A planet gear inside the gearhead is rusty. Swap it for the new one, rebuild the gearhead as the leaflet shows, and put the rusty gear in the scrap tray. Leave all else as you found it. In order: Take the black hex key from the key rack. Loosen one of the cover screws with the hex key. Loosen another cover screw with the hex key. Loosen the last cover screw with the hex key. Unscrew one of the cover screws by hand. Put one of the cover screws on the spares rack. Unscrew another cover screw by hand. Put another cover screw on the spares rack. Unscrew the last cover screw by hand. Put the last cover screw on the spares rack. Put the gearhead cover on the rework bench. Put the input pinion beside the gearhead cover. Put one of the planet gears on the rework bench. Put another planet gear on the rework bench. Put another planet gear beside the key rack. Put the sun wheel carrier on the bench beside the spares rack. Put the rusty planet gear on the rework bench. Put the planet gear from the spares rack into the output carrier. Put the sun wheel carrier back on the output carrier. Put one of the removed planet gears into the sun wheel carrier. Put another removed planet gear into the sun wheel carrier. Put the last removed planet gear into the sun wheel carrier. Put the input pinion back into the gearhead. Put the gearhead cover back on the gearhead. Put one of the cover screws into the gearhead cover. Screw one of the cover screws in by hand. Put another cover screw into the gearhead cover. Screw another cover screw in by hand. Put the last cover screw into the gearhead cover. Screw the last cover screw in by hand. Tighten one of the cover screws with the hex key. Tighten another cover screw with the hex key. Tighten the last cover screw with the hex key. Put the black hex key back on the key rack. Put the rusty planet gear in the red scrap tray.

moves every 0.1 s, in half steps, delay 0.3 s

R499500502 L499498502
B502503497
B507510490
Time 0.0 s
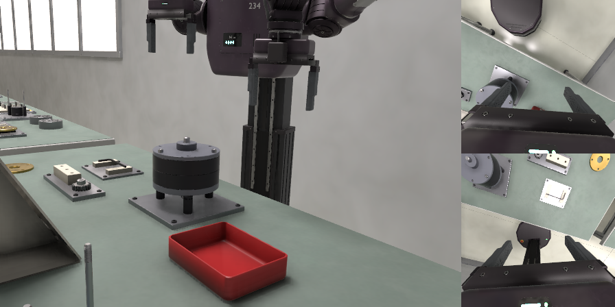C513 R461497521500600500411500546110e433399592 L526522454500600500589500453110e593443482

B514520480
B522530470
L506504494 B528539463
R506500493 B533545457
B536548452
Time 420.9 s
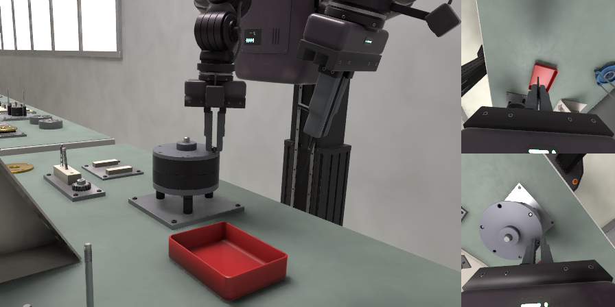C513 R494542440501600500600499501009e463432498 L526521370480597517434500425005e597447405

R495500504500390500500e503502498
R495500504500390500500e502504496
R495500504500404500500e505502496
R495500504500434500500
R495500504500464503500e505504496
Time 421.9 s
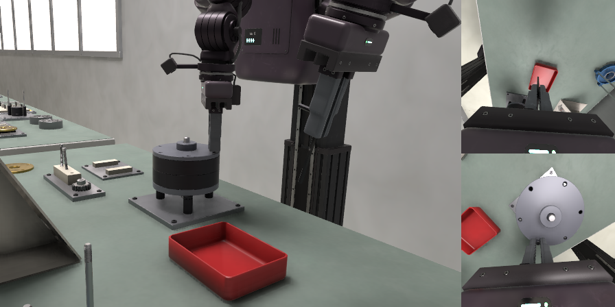C513 R494542440500600500486500599009e463432499 L526521370480597517434500425005e597447405

hold
hold
R501498504500500500500
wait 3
R500498503500500500507
hold
hold
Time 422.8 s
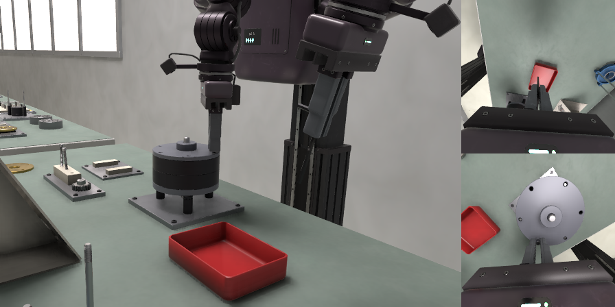C513 R494542440501600500486500599009e463432499 L526521370481597517434500425005e597447405

hold
R501498504500502500500
R498498504498518501500
R498500504498536501500
R498500504500566500500
R500498503500596500500
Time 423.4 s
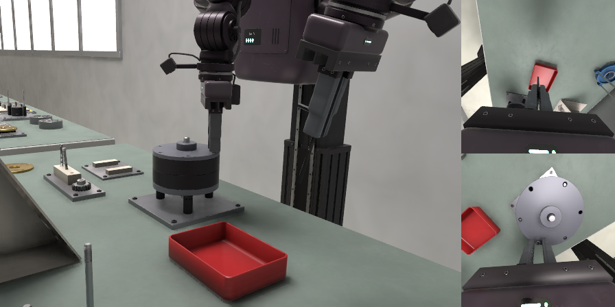C513 R494542440501600500488500599016e463432499 L526521370481597517434500425005e597447405

R500498503500608500500
R501498504500610500500
R501498504501610502500
R501500502500610500500
R501500502500608500500
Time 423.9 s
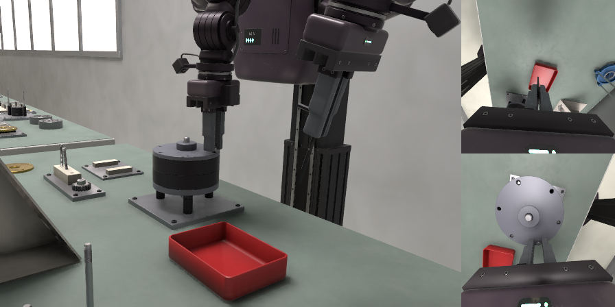C513 R493542440501600500562500579016e458438498 L526521370481597517434500425005e597447405

R500500503500608500500
R501498504500610500500e498516497
R501498504501610502500e503504498
R501498504501610502500e506498495
R501498504500610500500e505500496
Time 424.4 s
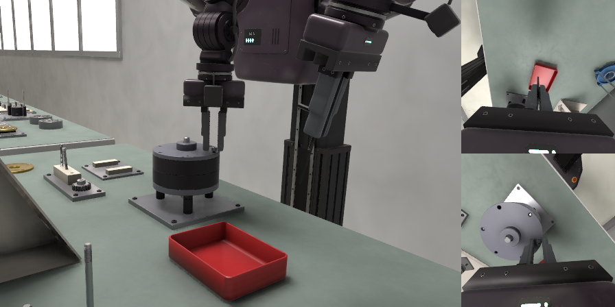C513 R493542440501600500599499486016e453448498 L526521370481597517434500425005e597447405

R500500503498610501500e503500498
R500500503500610500500e505500496
R500498503500610500500e505502496
R500498503500610500500e505500496
R501498504500610500500e505502496
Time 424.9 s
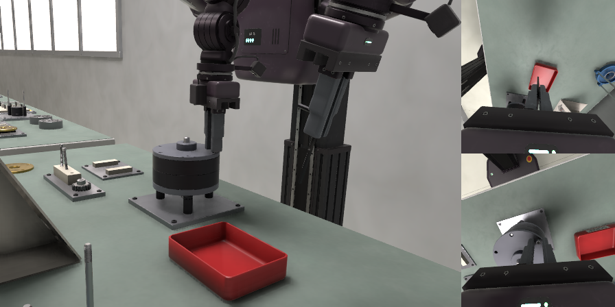C513 R493542441500600500537500407016e453448498 L526521370481597517434500425005e597447405

R501498504500610500500e505500496
R501500504500610500500e502508496
R500498503500610500500e505506496
R500500503500610500500e505500496
R500498503500602500500e505500496
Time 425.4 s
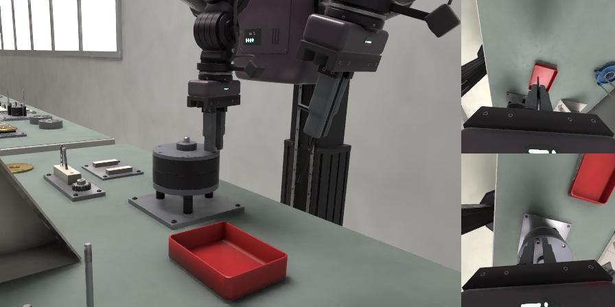C513 R493542441500600500447500415016e453448498 L526521370481597517434500425005e597447405

R500498503500562500500
R501500504500522500500
hold
R500498503500500500495
hold
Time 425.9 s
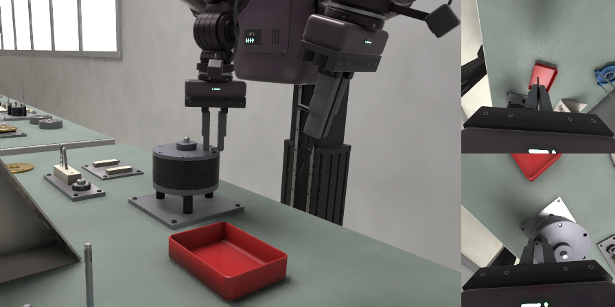C513 R493542441500600500401500490016e453448498 L526521370481597517434500425005e597447405

R501498504500498500495
hold
hold
R500498503500500500497
hold
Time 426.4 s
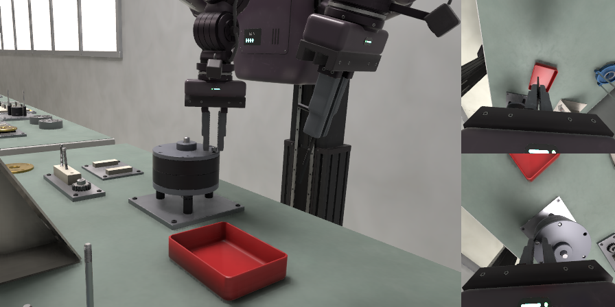C513 R494542441500600500401500490012e453448498 L526521370481597517434500425005e597447405

R497498502498500501497
hold
hold
R497498502500494500500
R497498502500454500500
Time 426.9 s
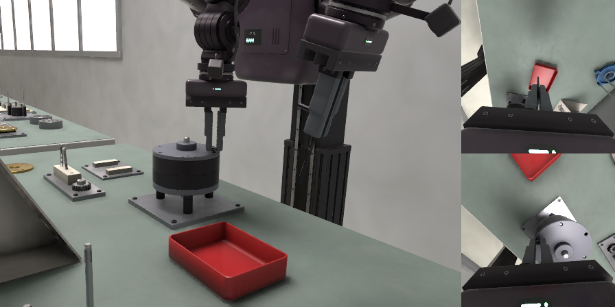C513 R494542441500600500401500490009e453449498 L526521370481597517434500425005e597447405

R497498502500412500500e516474498
R497498502498394501500
R497498502498390501500
R497498502498388501500e524466498
R497498502498388501500
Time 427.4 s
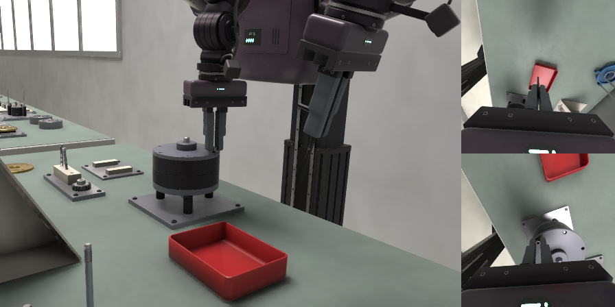C513 R494542441501600501414501448009e454446498 L526521370481597517434500425005e597447405

R498498504498388501500
R498500504500390500500e532466498
R498500504500390500500
R498500504498388501500e523482497
R498500504498388501500e510496497
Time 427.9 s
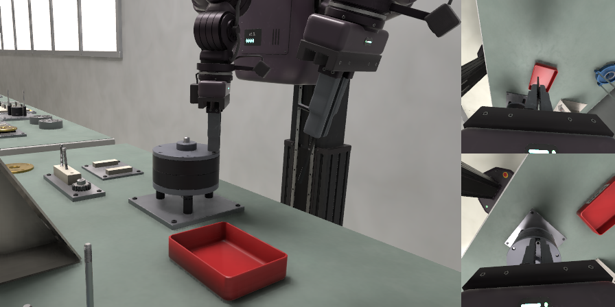C513 R494542441501600500502500400009e458437499 L526521370481597517434500425005e597447405

R498500504498390501500e506500495
R498500504498392501500e502504496
R498500504498390501500e502506496
R498500504500390500500e499508496
R497500505500390500500e501506494
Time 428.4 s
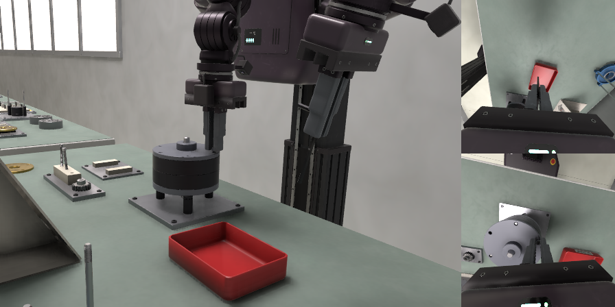C513 R494542440501600500588500452009e463432499 L526521370481597517434500425005e597447405

R497500505500390500500e505502496
R497500505498390501500e507502497
R497500505498392501500e503504495
R497500505500390500500e502506496
R497498505500390500500e506504495
